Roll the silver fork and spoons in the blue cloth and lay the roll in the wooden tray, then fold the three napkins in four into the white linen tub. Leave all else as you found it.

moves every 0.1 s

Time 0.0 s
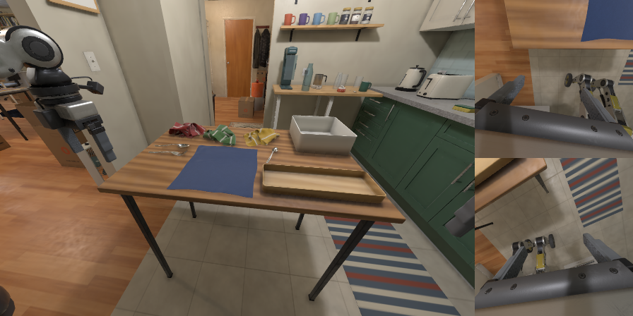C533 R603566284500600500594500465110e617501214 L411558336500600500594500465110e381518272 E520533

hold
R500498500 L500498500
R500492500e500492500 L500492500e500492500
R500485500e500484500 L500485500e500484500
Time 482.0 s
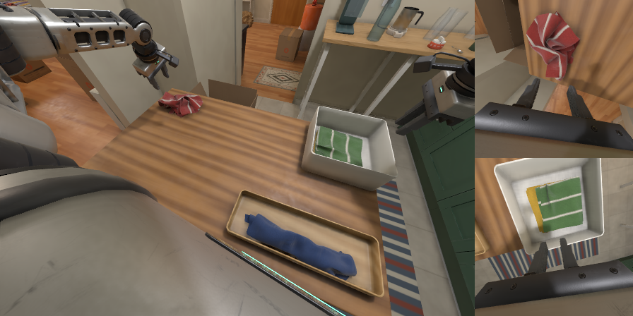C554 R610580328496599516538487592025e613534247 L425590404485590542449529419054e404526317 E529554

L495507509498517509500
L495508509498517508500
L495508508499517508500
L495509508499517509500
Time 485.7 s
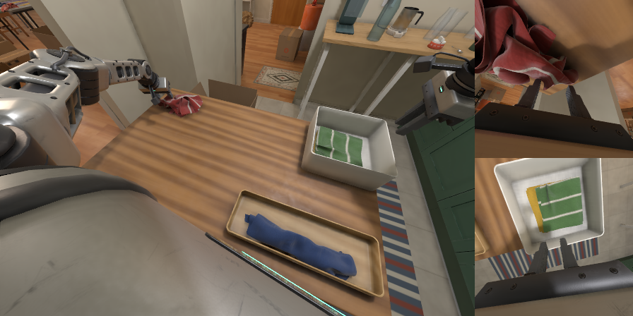C554 R610580328496599516538487592025e613534247 L414618423497584554400500494051e419545326 E529554

L502502501500497500485
L502502501501497500500
L501502500501497500500
L501501500500498500500
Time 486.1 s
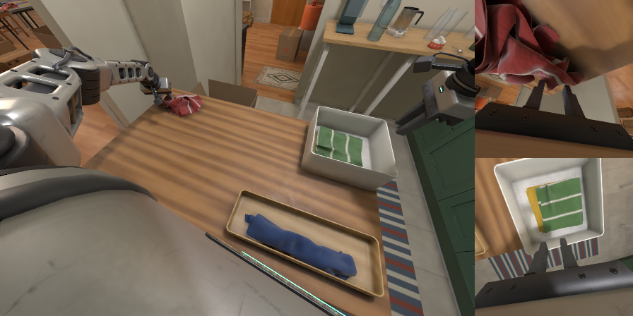C554 R610580328496599516538487592025e613534247 L414619423494583555401500490036e420545326 E529554

hold
hold
L500500500500500500492
hold
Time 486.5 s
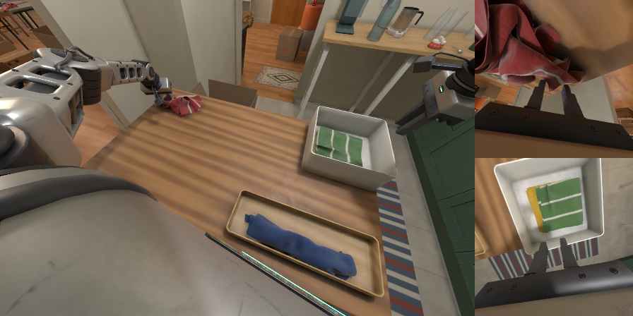C554 R610580328496599516538487592025e613534247 L414619423494584554401500489027e420545327 E529554

L500501500500500500491
hold
L501500499
L500499499500500500491
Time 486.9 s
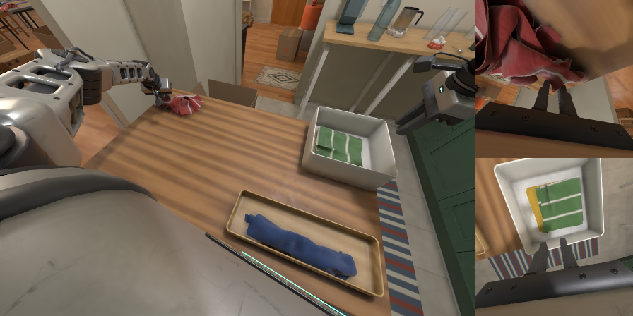C554 R610580328496599516538487592025e613534247 L415619423494584554401500489018e420545326 E529554

L500499500
hold
hold
L500501500500500500495
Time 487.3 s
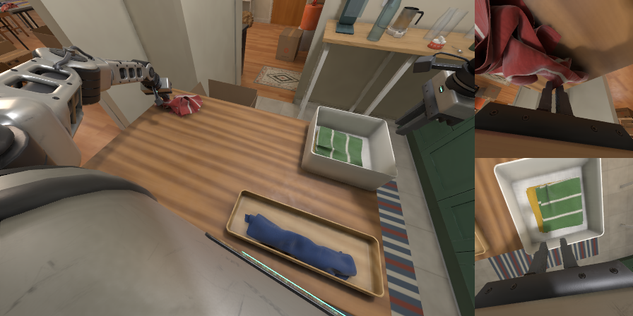C554 R610580328496599516538487592025e613534247 L415619423494584554401500489002e420545326 E529554

hold
hold
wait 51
R495497498502501504500 L501489498499498499500
R490494497503502507500 L502477495499497498500
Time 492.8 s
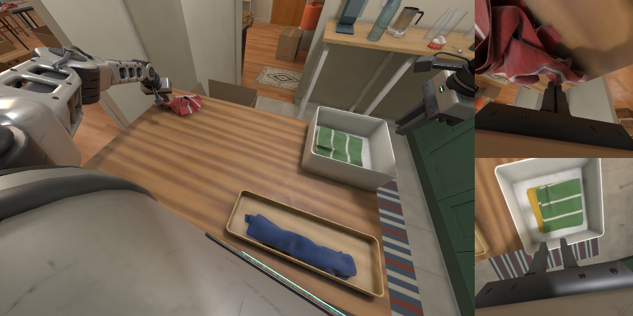C554 R609579328494598517539486591025e613534246 L415618422494584554401500488002e419544326 E529554

R488494495504503508500 L503472492499497497500
R487494495504503509500 L503474492499497497500
R487495496504503509500 L505474492499497497500
R486495496504502509500 L506473492499497497500
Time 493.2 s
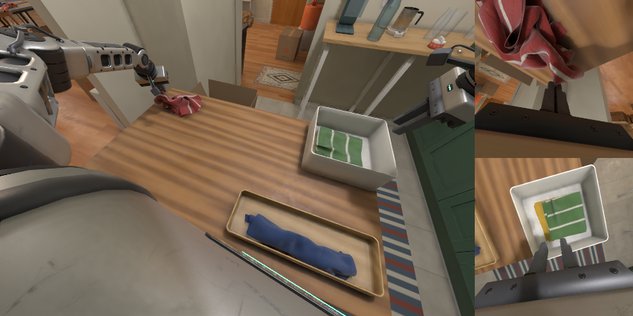C554 R603577326482596524544486589025e616536242 L416606419495585553401504484002e411536322 E529554

R486495495504502509500e506503488 L507472491498496497500
R485496495504502508500e506502488 L507473491498496497500
R485497495503503508500 L508473491499497497500
R484498496504503509505 L508473490499497497500
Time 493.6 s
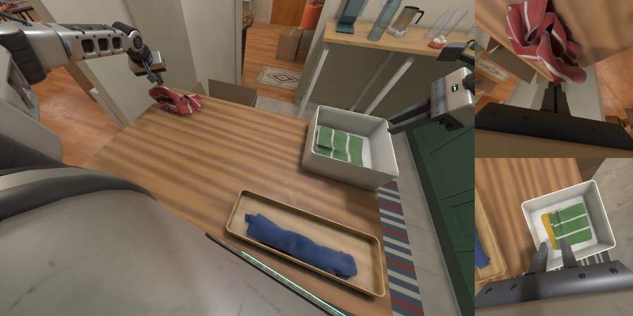C554 R597574324472591530549487586025e618537237 L419593415496586551403508478002e406531319 E529554

R483498496506503510500 L509471489498497496500
R483499496507503510500 L511471488498496496500
R482499496508503510500 L512471488498496496500
R481499496508504510500 L514470487497496496500
